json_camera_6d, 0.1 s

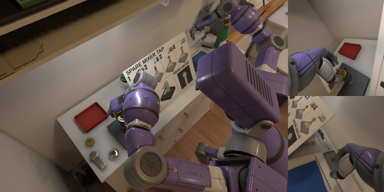R 326 -348 1053, 1 57 82, -98 -16 13, 38, tips 15 20 124, 24 73 126, 7 74 125, -10 40 66. L -99 73 780, 2 58 82, 97 -20 12, 38, tips 15 -21 124, 23 -73 125, 6 -74 126, -10 -40 66. Camera 825, -2 -57 -82
{"right": {"position": [0.326, -0.348, 1.053], "rotation": [-0.205, 0.802, -0.561, -0.979, -0.160, 0.129], "gripper": 0.038, "thumb": [0.015, 0.020, 0.124], "index": [0.024, 0.073, 0.126], "middle": [0.007, 0.074, 0.125], "ring": [-0.010, 0.040, 0.066]}, "left": {"position": [-0.099, 0.073, 0.780], "rotation": [-0.235, -0.792, 0.564, 0.972, -0.201, 0.122], "gripper": 0.038, "thumb": [0.015, -0.021, 0.124], "index": [0.023, -0.073, 0.125], "middle": [0.006, -0.074, 0.126], "ring": [-0.010, -0.040, 0.066]}}

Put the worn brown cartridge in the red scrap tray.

{"right": {"position": [0.326, -0.349, 1.053], "rotation": [-0.205, 0.803, -0.560, -0.979, -0.160, 0.129], "gripper": 0.038, "thumb": [0.015, 0.020, 0.124], "index": [0.024, 0.073, 0.126], "middle": [0.006, 0.073, 0.125], "ring": [-0.010, 0.040, 0.066]}, "left": {"position": [-0.098, 0.081, 0.792], "rotation": [-0.234, -0.793, 0.563, 0.972, -0.201, 0.122], "gripper": 0.038, "thumb": [0.015, -0.020, 0.124], "index": [0.023, -0.073, 0.125], "middle": [0.006, -0.074, 0.126], "ring": [-0.010, -0.040, 0.066]}}
